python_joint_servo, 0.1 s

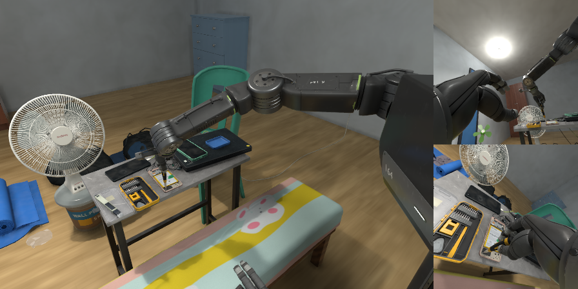R joints 88 19 -116 50 65 -76 102, 680 -270 99, -1 -7 -100, 47 -88 5, 5, tips 12 31 104, 21 48 105, 4 49 105, -8 36 46, -19 35 42. L joints -8 42 -38 109 27 38 25, 398 83 110, 53 -82 -19, -42 -7 -90, 41, tips 12 -13 105, 20 -66 106, 5 -66 105, -8 -34 55, -18 -33 50. Torso joints 551. Camera 416 414 602, 11 -86 -50, -99 -12 0
right.servo_j([1.539, 0.328, -2.026, 0.867, 1.134, -1.323, 1.787])
right.gripper.move(0.005)
right.move_thumb(0.012, 0.031, 0.104)
right.move_index(0.021, 0.048, 0.105)
right.move_middle(0.004, 0.049, 0.105)
right.move_ring(-0.008, 0.036, 0.046)
right.move_little(-0.019, 0.035, 0.042)
left.servo_j([-0.142, 0.733, -0.662, 1.899, 0.465, 0.666, 0.434])
left.gripper.move(0.041)
left.move_thumb(0.012, -0.013, 0.105)
left.move_index(0.020, -0.066, 0.106)
left.move_middle(0.005, -0.066, 0.105)
left.move_ring(-0.008, -0.034, 0.055)
left.move_little(-0.018, -0.033, 0.050)
torso.move(0.551)

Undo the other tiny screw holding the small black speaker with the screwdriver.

right.servo_j([1.565, 0.380, -2.055, 0.966, 1.110, -1.249, 1.745])
right.gripper.move(0.000)
right.move_thumb(0.013, 0.049, 0.096)
right.move_index(0.018, 0.039, 0.101)
right.move_middle(0.004, 0.040, 0.101)
right.move_ring(-0.008, 0.035, 0.047)
right.move_little(-0.018, 0.035, 0.042)
left.servo_j([-0.143, 0.734, -0.661, 1.903, 0.466, 0.662, 0.433])
left.move_little(-0.018, -0.033, 0.049)
torso.move(0.550)
